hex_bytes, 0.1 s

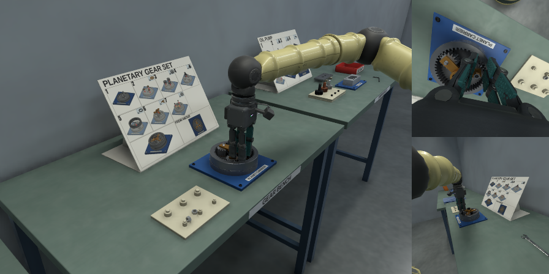R 100 445 812, 0 100 0, -55 0 -83, 22. Base. Camera 530, 0 44 90, 100 0 0

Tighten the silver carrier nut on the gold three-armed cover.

7EE7DD7FF7FE801662CDB800800800
